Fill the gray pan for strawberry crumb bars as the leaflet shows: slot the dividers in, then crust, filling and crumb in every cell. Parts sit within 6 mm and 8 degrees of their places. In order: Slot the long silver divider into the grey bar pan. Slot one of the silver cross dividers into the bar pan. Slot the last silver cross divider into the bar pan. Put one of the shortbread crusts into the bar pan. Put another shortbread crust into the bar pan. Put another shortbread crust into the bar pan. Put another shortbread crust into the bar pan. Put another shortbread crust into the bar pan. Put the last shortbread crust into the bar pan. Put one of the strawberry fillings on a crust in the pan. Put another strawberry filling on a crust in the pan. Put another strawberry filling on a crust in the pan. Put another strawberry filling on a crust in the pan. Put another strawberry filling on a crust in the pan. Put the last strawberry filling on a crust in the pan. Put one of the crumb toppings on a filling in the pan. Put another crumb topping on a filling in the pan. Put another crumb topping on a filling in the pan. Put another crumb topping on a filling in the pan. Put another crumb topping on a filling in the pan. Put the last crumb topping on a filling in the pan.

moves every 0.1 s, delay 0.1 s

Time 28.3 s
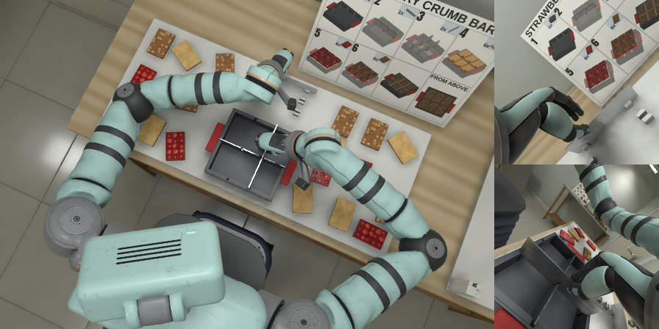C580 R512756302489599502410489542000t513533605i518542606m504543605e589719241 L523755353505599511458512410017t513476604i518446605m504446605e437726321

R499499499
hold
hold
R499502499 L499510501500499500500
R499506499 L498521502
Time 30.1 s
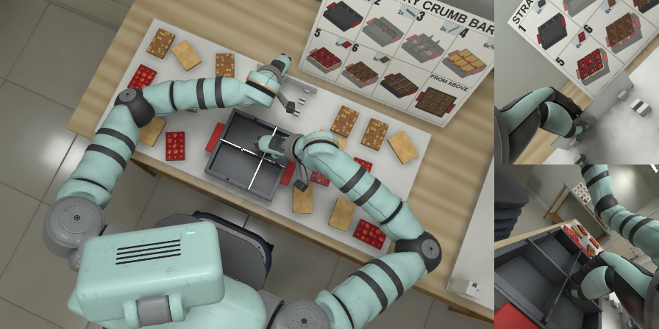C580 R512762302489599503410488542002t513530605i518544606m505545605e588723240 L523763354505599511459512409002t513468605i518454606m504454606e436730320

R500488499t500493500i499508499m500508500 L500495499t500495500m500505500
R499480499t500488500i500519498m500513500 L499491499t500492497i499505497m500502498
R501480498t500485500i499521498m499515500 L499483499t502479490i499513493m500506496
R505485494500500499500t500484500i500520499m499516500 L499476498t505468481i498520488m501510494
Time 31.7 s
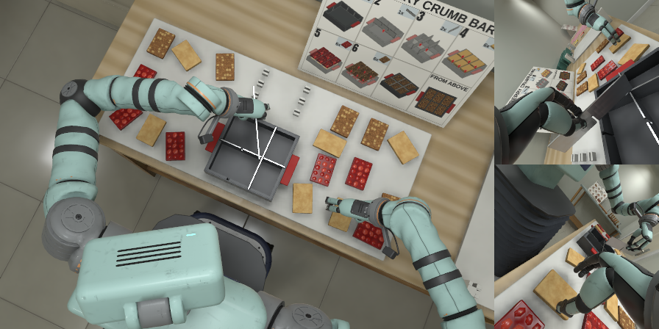C580 R561762263499600501407499537057t512505605i517574606m503574605e600700189 L503743315514598514402513512000t512466604i518456605m501457605e405726323

R499499499 L483499471501529500500
L489499480501519500500
L494500489500510500500
hold
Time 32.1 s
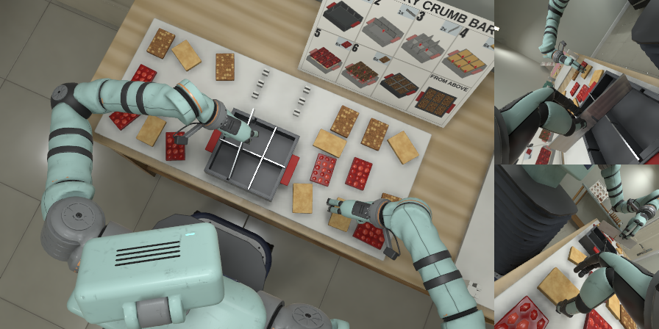C580 R561762263500600500407500537057t512505605i517574606m503574605e600700189 L498744306519598511410512542000t512466604i518456605m501457605e402727322

L499499499
hold
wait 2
L499501500499501502500
L499503500498501504500
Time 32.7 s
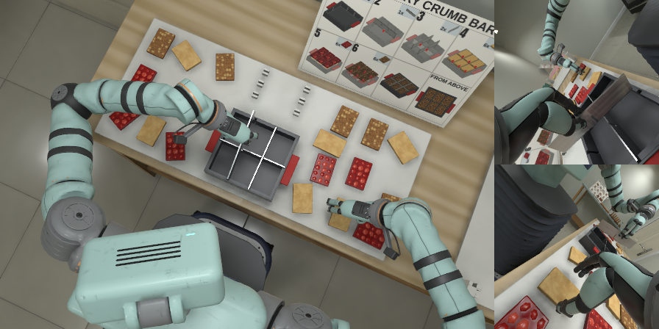C580 R561762263500600500407500536057t512505605i517574606m503574605e600700189 L498744306518598510410512543000t512466604i518456605m501457605e403727322

L499504500497501504500
L500504500497502504500
L499504499
L499503499500500501500
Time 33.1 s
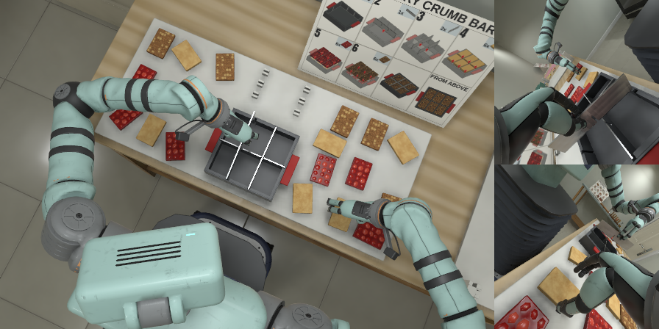C580 R561762263500600500407500536057t512505605i517574606m503574605e600700189 L499746306512599506411508544000t512466604i518456605m501457605e404727322

hold
hold
L498499500
hold
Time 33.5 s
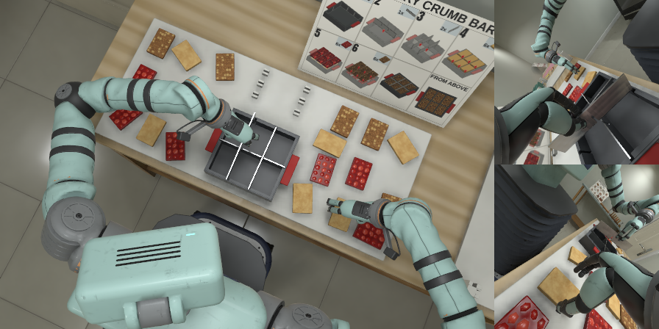C580 R561762263500600500407500536057t512505605i517574606m503574605e600700189 L498747306512599506411508544000t512466604i518456605m501457605e404727322

L499499499
L499501499500500499500t504468480i498523486m503513492
L499503500499500499500
L499506500499500499500
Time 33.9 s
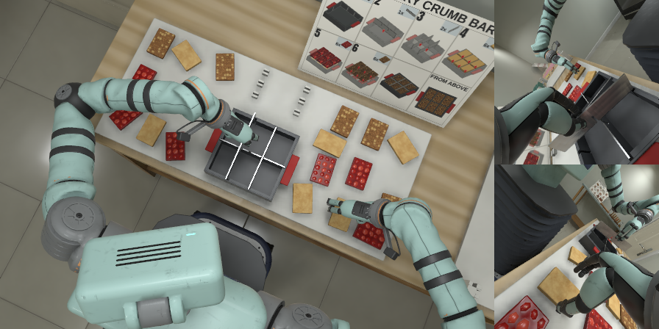C580 R561762263500600500407500536057t512505605i517574606m503574605e600700189 L498748307512599505411509544000t512465604i518456605m504456605e404728322

L499507499m501511493
L498505499
L498501499
Li498523487m504513492
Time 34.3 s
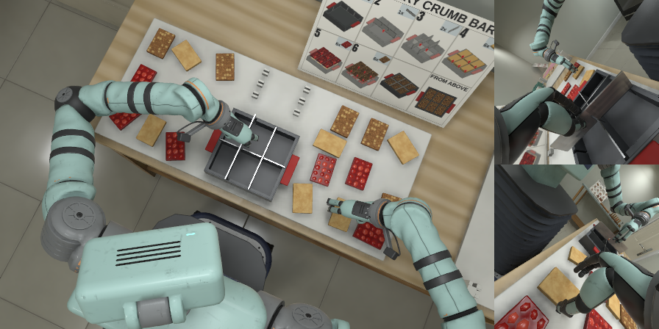C580 R561762263500600500407500536057t512505605i517574606m503574605e600700189 L498751307513599505411510544000t512465604i518456605m501456605e403730321

hold
L499498499
L499495499
L499492499
L499489499
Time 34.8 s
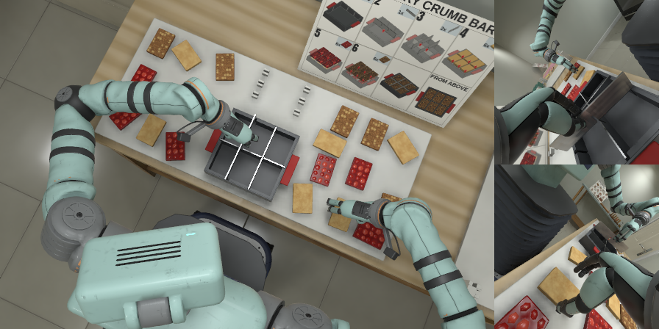C580 R561762263500600500407500536057t512505605i517574606m503574605e600700189 L498749306513599505411509544000t512465604i518456605m502456605e403729321

L499486499
L499487500
L499489500
hold
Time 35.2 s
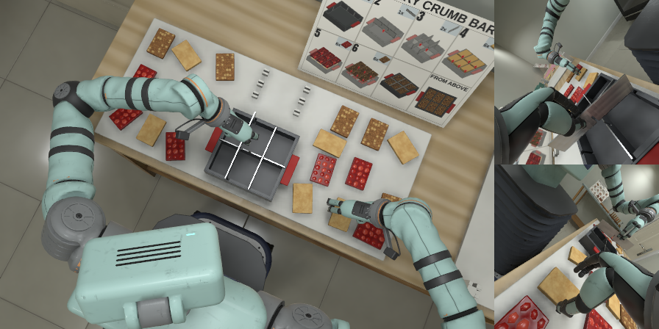C580 R561762263500600500407500536057t512505605i517574606m503574605e600700189 L498745307513599505411509544000t512465604i518456605m502456605e404725323

L499497499
hold
hold
L499503499499499499500
L499506499497498499500
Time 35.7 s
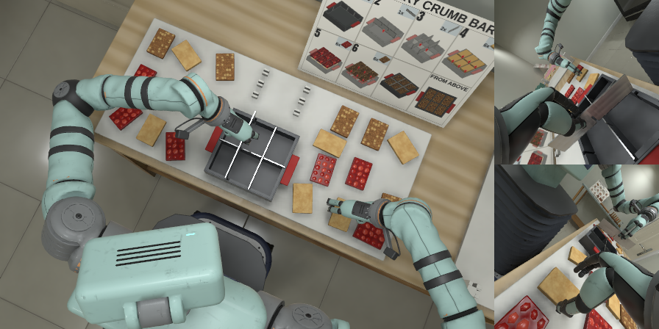C580 R561762263500600500407500536057t512505605i517574606m503574605e600700189 L498745306513599505411510544000t512465604i518456605m502456605e404726322

L499506500498499499500
L498505500
hold
L499499499
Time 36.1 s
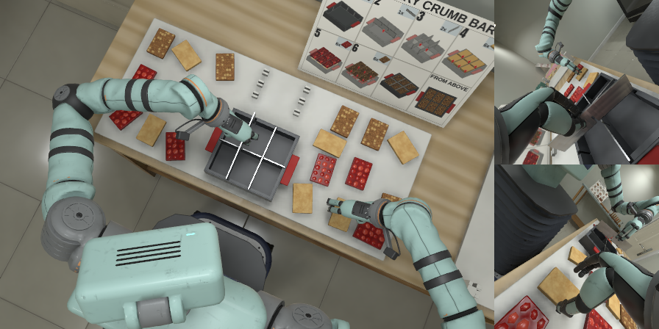C580 R561762263500600500407500536057t512505605i517574606m503574605e600700189 L498748306514599503410512543000t512465604i518456605m502456605e403728321

hold
Lt505468481i498524486
hold
L499500500
L499502500
L499505499
L499508499
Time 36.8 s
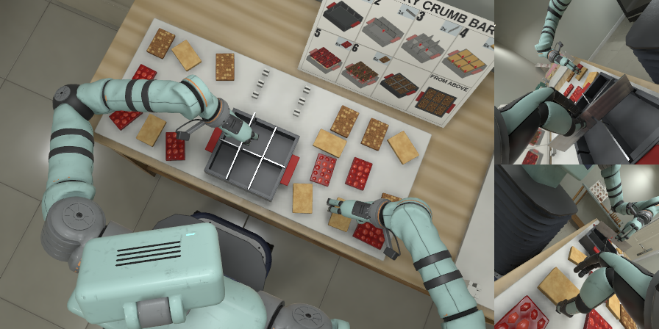C580 R561762263500600500407500536057t512505605i517574606m503574605e600700189 L498749307514599503410512543000t512465604i518456605m502456605e403729321

hold
hold
hold
L499501500497500501500
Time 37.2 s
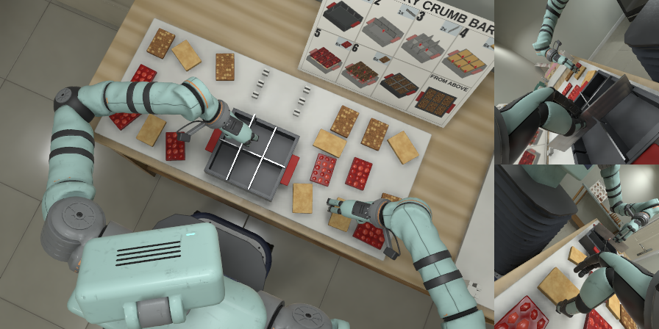C580 R561762263500600500407500536057t512505605i517574606m503574605e600700189 L498751307514599503410512543000t512465604i518456605m502456605e403730321

L499504501494500502500
L500506502493500502500
L500506502493500502500
L500505501494500503500
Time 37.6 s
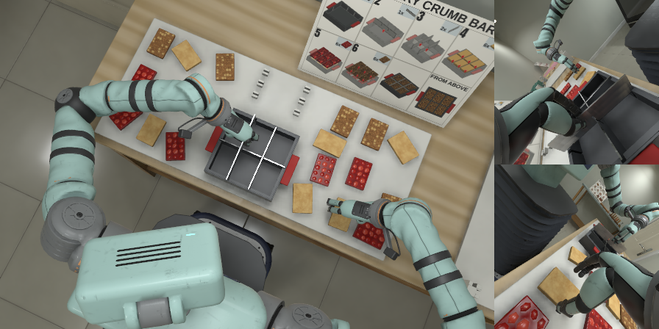C580 R561762263500600500407500536057t512505605i517574606m503574605e600700189 L499753307511599494410513541000t512465604i518456605m502456605e404732320

L500504501495500503500
L500503501496500502500
hold
L499500500499500500500
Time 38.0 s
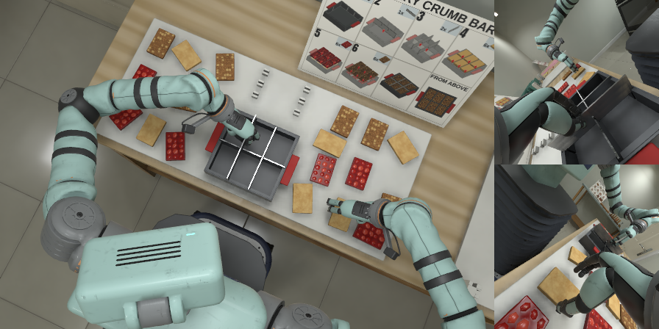C580 R561762263500600500407500536057t512505605i517574606m503574605e600700189 L499756308508599487410512541000t512465604i518456605m502456605e405732320

hold
hold
hold
R499507499 L499502499
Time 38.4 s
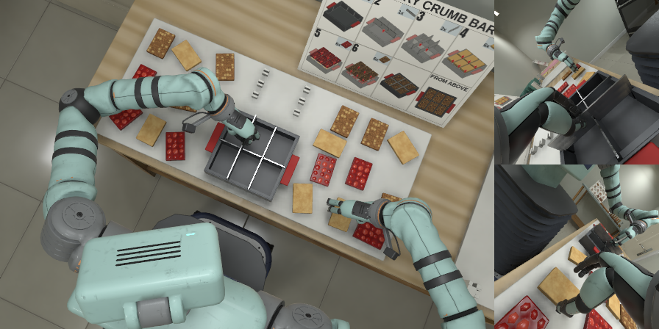C580 R561762263500600500407500536057t512505605i517574606m503574605e600700189 L499756308508599486410513541000t512465604i518456605m502456605e405732320

R499515499 L498507500
R499514499 L499510500e501511496
R499509499500500500500 L499511499
L499509499
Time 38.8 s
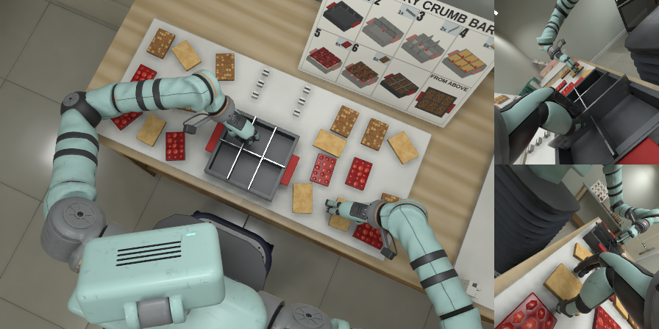C580 R561768263500600500407500536057t512505605i517574606m503574605e600704189 L499760308508599486410513541000t512465604i518456605m502456605e405736319

L498507499
R499499499
L499500500
hold
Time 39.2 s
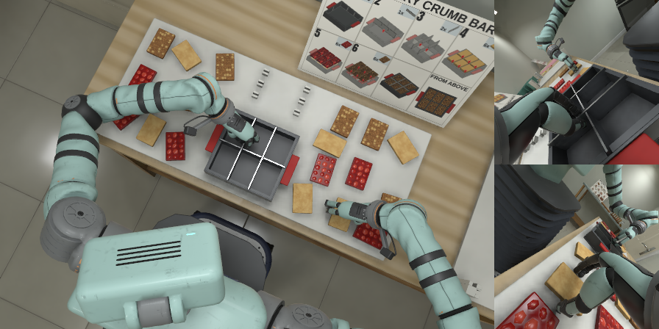C580 R561769263500600500407500536057t512505605i517574606m503574605e600704189 L499762308508599486410513541000t512465604i518456605m502456605e405737318

R499498500
Li498525485m502514492
hold
Lm502513493
R499498500 Lm500510495
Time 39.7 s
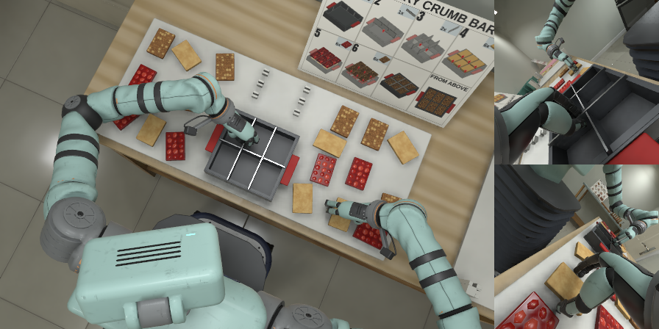C580 R561769263500600500407500536057t512505605i517574606m503574605e600704189 L499762308508599486410513541000t513465604i518457605m505456605e405737318

hold
Lm500511494
Lm498508496
hold
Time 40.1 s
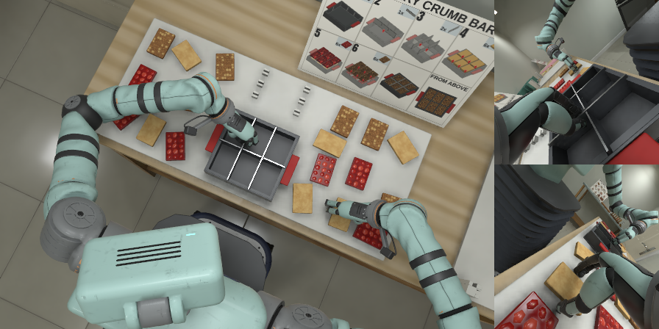C580 R561768263500600500407500536057t512505605i517574606m503574605e600704190 L499762308508599486410513541000t513465604i518457605m507456605e405737318

Rt500505500i500496500m500495500 L499499499t502483492i499513494m499504498
R498499500 Lt501500500i500501500m502501500
Rm500495500 L499498500t500501500i500499500m502500500
R499499499t500504500i500496500m500496500 Lt500501500i500499500m501499500
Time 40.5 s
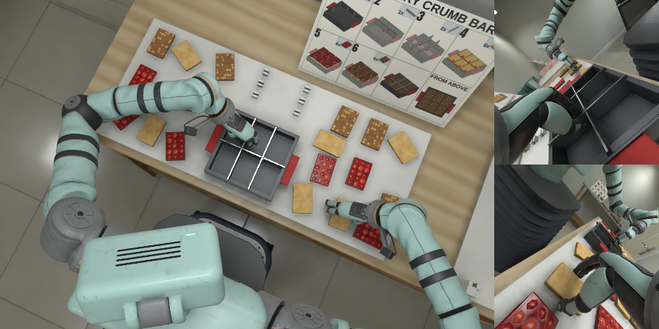C580 R560769263500600500407500536049t513508605i517571606m503570605e600704190 L499762308508599486409513541000t513467604i518455606m507455606e405737318

R498493499t500501500i501500500m500499500 L499498499t500501499i500498499m501498499
R496484501t500506500i500497500m500499500 L499497499t500502499i500497499m501497499
R486473506t501511499i500494499m500497499 L498491499t500509500i500490500m500492500
R471464512500501500500t501514498i500492499m500496499 L498483499t500514500i500485500m499489500
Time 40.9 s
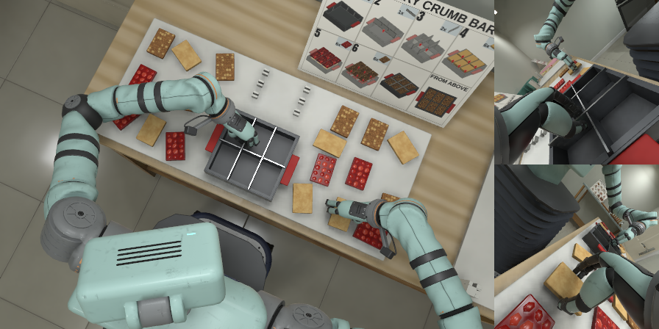C580 R559764264500600500407500536047t513510605i518569606m503569605e600702190 L499762308508599486409513541004t513469603i518453605m508452605e405736319

R459468518m500495499 L498480500t500517501i500482501m498484500
R451482523500501501500t500514498i500491499m500493499 L498482501t500518501i500482500m499485500
R447493525500501501500 L494488509500496500500t500515500i500485500m498487500
R445497524500502500500 L486494521501490501500t500509500m498490500
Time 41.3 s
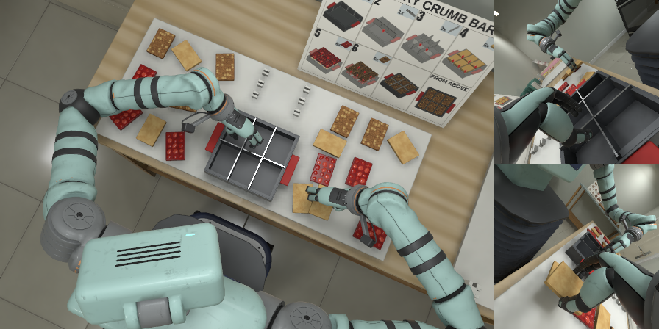C580 R541754272500600499407500538045t513511604i518568605m503569605e601708207 L498754308508599487409513540043t513489605i518432605m506434605e404731321

R445498524501502500500 L476497535502483502500m498494500
R444498524 L467498547503477502500
R445498524501501501500 L464499553503473502500
R447499523 L463499555503472503500
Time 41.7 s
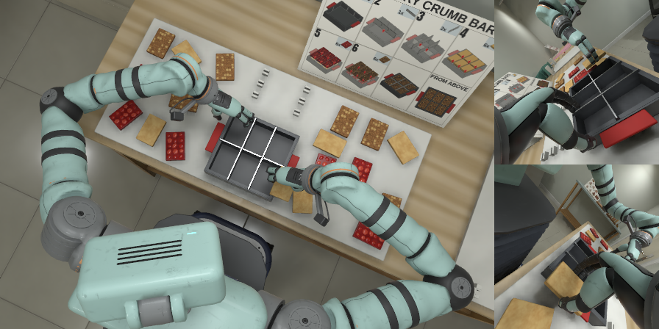C580 R517754283500600499408501539045t513511604i518568605m503569605e594715233 L487754326508599492401509513056t512495604i518426605m504426605e390727318

R455500519501501501500 L463499556503473504500e476490492
R468501514 L464499556503473504500
R482502507501501500500 L466504555502472504500
R493501502 L466512555502473505500
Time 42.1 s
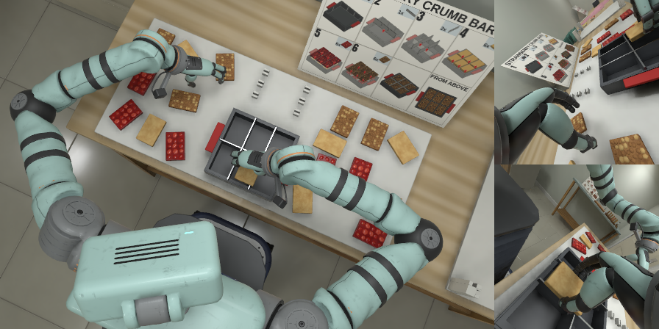C580 R499754291501600500409501541045t513511604i518568605m503569605e584717248 L469755355505600498406504466057t512495604i518426605m504426605e381722315

L471516546502477504500
L479516533502483503500
L488512519501490502500
L496505506
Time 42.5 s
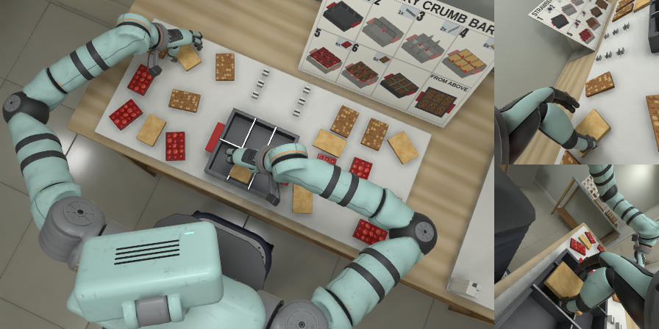C580 R499755292500600500409500541045t513511604i518568605m503569605e584717249 L459761370501600499417500444057t512495604i518426605m504426605e380723315

L500501499501499501500
L501499498
hold
hold
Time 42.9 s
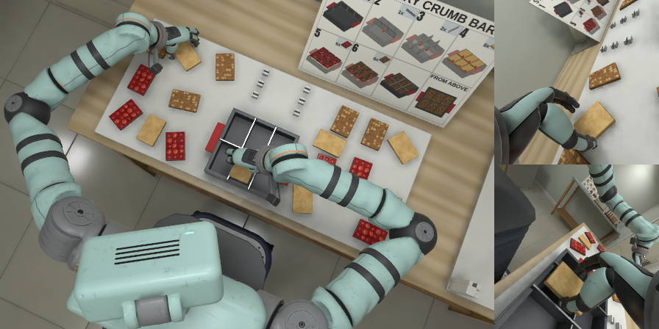C580 R499755292500600500409500541045t513511604i518568605m503569605e584717248 L459762371500600500418500442057t512495604i518426605m504426605e380723315

hold
R501499498 L502498498
hold
R501499498
hold
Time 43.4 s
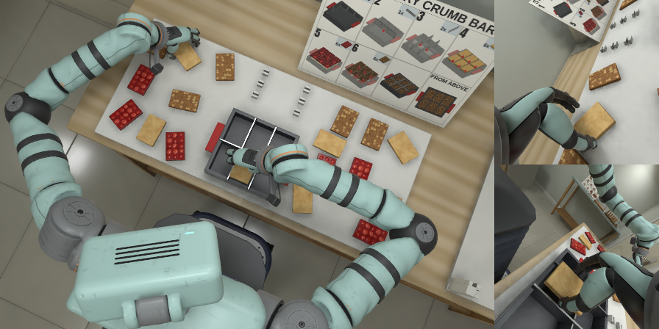C580 R499755291500600500409500541045t513511604i518568605m503569605e584717248 L459762371500600500418500443057t512495604i518426605m504426605e381723315

hold
R501502499 L501507499
R501505499 L501514499500501500500
R501506499 L500513498
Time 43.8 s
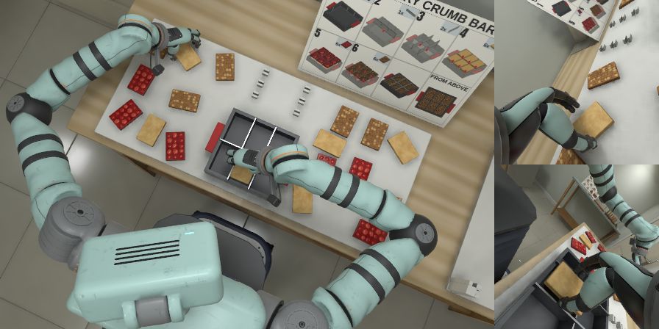C580 R499756292500600500409500541045t513511604i518568605m503569605e584718248 L459766371500600500418500443057t512495604i518426605m504426605e381725314

R500505499 L500509499
R500502498 L500504499
hold
hold
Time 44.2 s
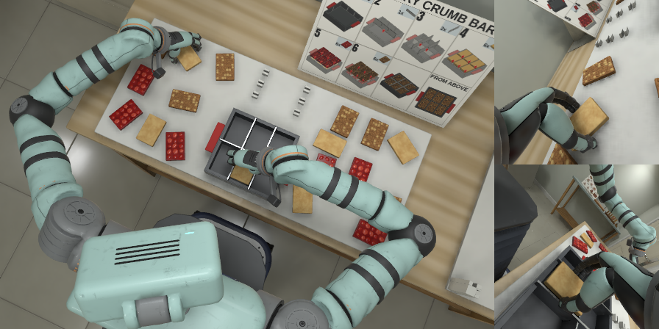C580 R500758291500600500409500541045t513511604i518568605m503568605e584719247 L459768371500600500418500443057t512495604i518426605m504426605e381726314

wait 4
R500499499t500507500i500496500m500497500 L501499498t500494500i500506500m500505500
R500498499t500499500i500499500m500499500
Ri500501500m500501500 L500499499i500505500m500505500
Rt500499500i500502500m500502500 L500497499t500499500i500501500m499500500
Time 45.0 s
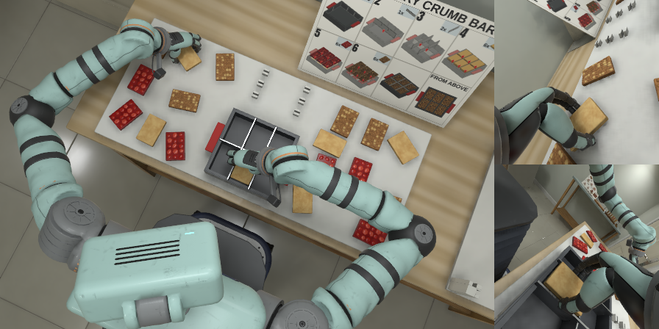C580 R500758292500600500409500541048t512508604i518569605m503569605e584719247 L459769371500600500418500443048t513491605i518431605m504430605e381726314

R500498499t500499500i500503500m500503500 L501488496500501500500t500494500i500504500m500501500
R501496498t500498500i500503500m500503500 L503478491500504500500t501489499i500507500m500503499
R502491497t500496500i500504500m500504500 L509468475500510500500t501486498i499509499m500504499
R506488495500499500500t500497500 L516463457500516500500m500504499
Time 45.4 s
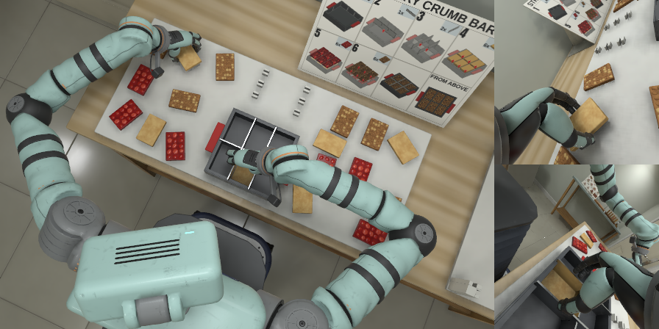C580 R500756291500600500409500541053t512506604i518572605m503572605e585718247 L461761366500600500414500449046t513489604i518431605m504431605e380722314

R517490490500495500500 L520473444500522500500t501486498i499510499m500506499
R529494484500491500500 L523487437499525500500i500510499
R538497480500488500500 L525495435499526500500
R543499478500487500500 L525498434499526500500
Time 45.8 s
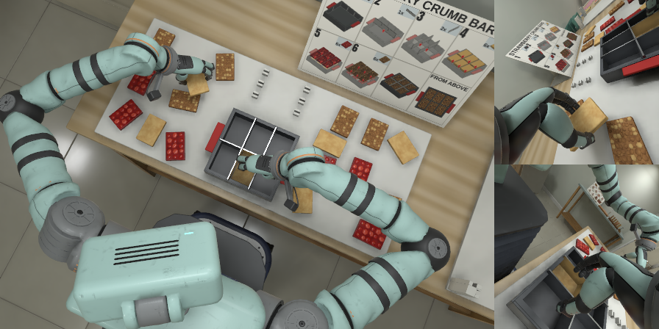C580 R511753286500600501405500530057t512505605i518574605m503574605e592715237 L471754340500600501402500482045t513489604i518432605m503431605e379720315

R545500477499487500500 L525498434499526500500
R544501477499486500500 L524498435499526500500e523513508
R540508479499487500500 L523499435499526500500
R533516482499490500500 L522499439499525500500
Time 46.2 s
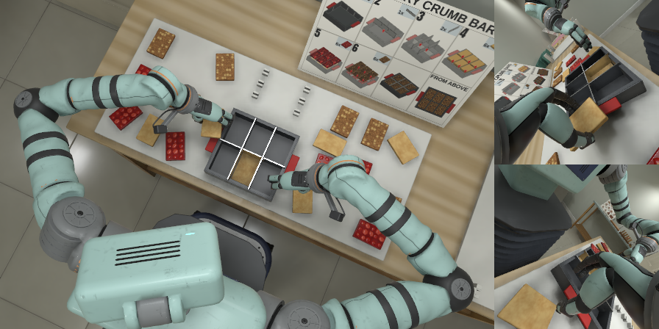C580 R530755276500600501401499510057t512505605i518574605m503574605e598713219 L481754312500600501402500521045t513489604i518432605m504431605e388724318

R521518488499493500500 L517501453499519500500
R510515495 L511502468499512500500
R502508498500499499500 L505501483499507499500
R499502499
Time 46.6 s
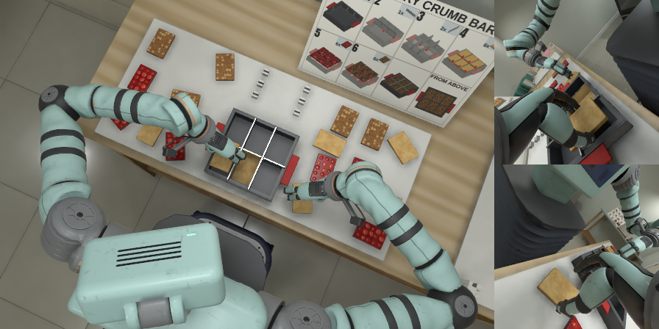C580 R536762273499600500400499504057t512505605i518574605m503574605e599715214 L487755297500600501409500541045t513489604i518432605m504431605e397727320

L499498499499500500500
hold
L499499499
hold
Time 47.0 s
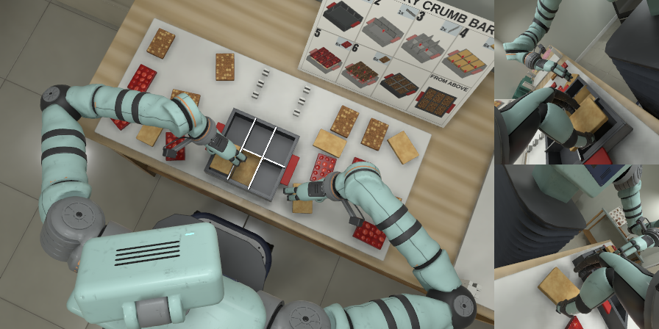C580 R536762273500600500400500504057t512505605i518574605m503574605e599715214 L487755297500600500409500541045t513489604i518432605m504431605e397727320

hold
L499499500
R498498500 L498499500
hold
R499499499
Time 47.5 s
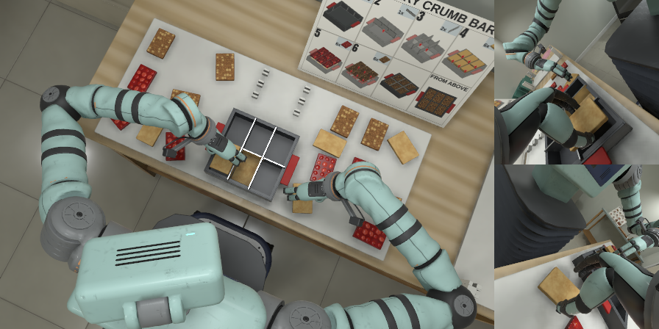C580 R536762273500600500400500504057t512505605i518574605m503574605e599715215 L487755297500600500409500541045t513489604i518432605m504431605e396727320

hold
hold
R499507499 L500502499
R499515499 L500506499499501501500t500486498
R499514499 L499506499
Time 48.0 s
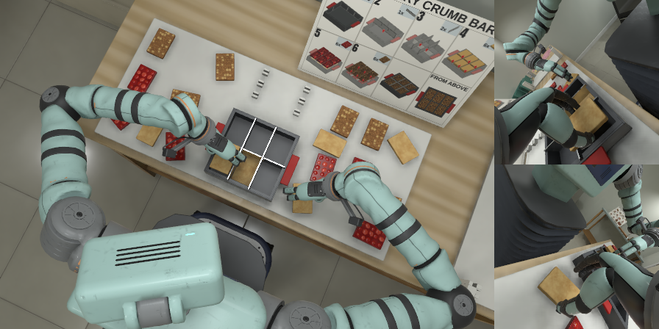C580 R536764273500600500400500504057t512505605i518574605m503574605e599717215 L487756297500600500409500541045t513489604i518432605m504431605e397728320

R500509499 L499504499
R500504499 L499502499
R499500499
hold
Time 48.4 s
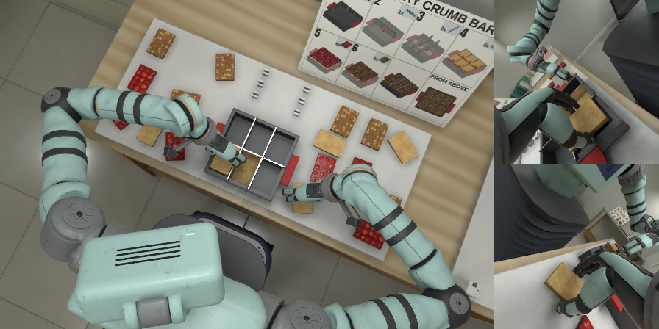C580 R536768273500600500400500504057t512505605i518574605m503574605e598719214 L487758297499600499409500541045t512490604i518432605m503432605e396729320

hold
Rt500503500i500497500m500497500 Lt500489499i500507499m500503500
R499500499t500505500i500495500m500495500 L499499499t500496500i500502500m500501500
Rt500505500i500495500m500495500 Lt500501500i500499500m500499500
R499497500t500505500i500495500m500495500 Lt500501500i500499500m500499500
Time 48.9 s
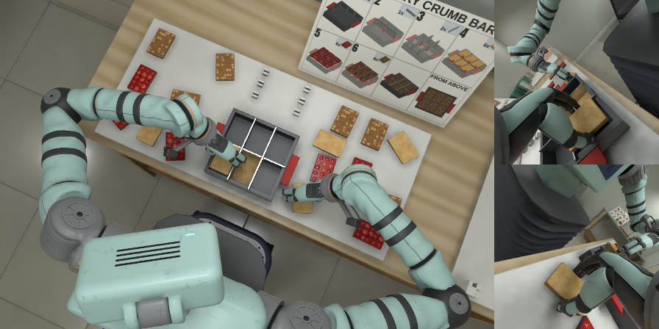C580 R536769273500600500400500504049t512508605i518570605m503570605e598719214 L487758297499600499409500541047t512491604i518431605m503431605e396729320

R500488499t500501500i500499500m500500501 L500498499t500502500i500498500m500498500
R499478499t500506500i500497500m500499500 L499496500t500502500i500497500m500497500
R498468502t501511499i500494499m500497499 L497492500t500504500i500496500m500495500
R495465506500502500500t501514498i499491499m500496499 L492488502m500497500
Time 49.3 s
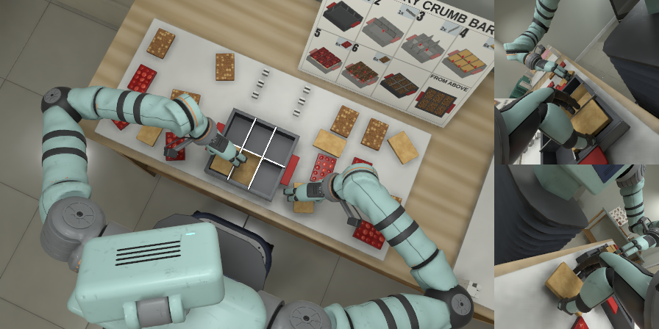C580 R536762273500600500400500504047t512509605i518569605m503569605e599714215 L487757297499600499409500542052t512493604i518429605m503428604e396728320

R484475519500506500500 L479490507m500498501
R473488533500510500500t501514498i500490499m500494499 L464495513500501500500e463493488
R465495544500513500500 L452498518e452491481
R461498550500515500500 L446499520500502500500e448485475
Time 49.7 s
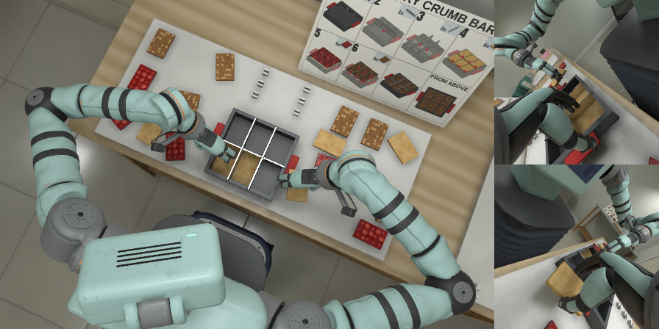C580 R528754284500600500401500515045t513511604i518568605m503569605e595714230 L475754302499600499409500542057t512496604i518426605m503426605e381723315

R460499551501516500500 L445499520e450480471
R462499547501515500500 L445500520500501500500e455477468
R471500536501512500500 L446508519501502500500e462482467
R481501523502508500500 L449516518
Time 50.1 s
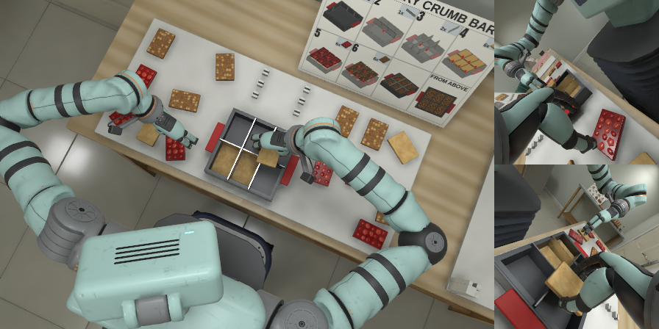C580 R510754307500600498407501538045t513511604i518568605m503569605e584715250 L448755312501600500411501545057t512496604i518426605m503426605e360715300

R491501511502504501500 L461518514
L475515508500501501500
R501499499501501500500 L488508504
hold
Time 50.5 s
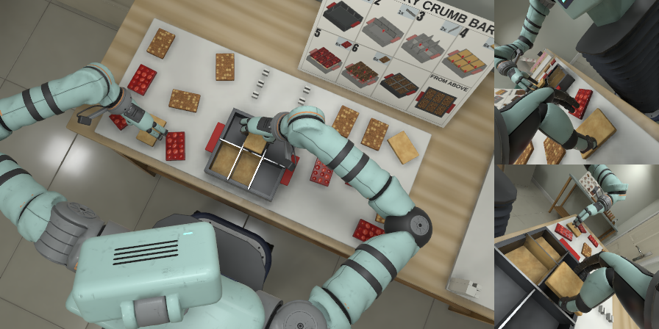C580 R507754310500600500409500541045t513511604i518568605m503569605e582716252 L436762316501600500411501546057t512496604i518426605m503426605e354712293

hold
hold
L500499498
hold
R502499498
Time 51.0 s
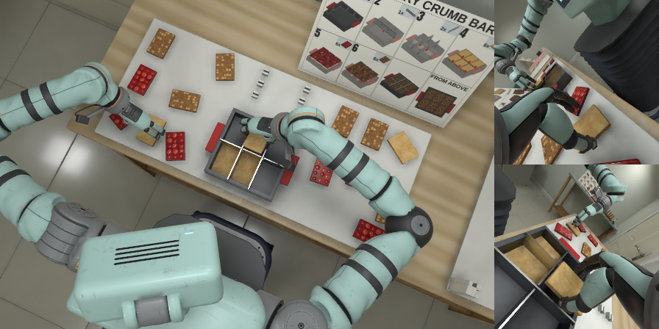C580 R507754310500600500409500541045t513511604i518568605m503569605e582715252 L436762317500600500411500546057t512496604i518426605m503426605e354712293

hold
hold
hold
R500502499 L501507499
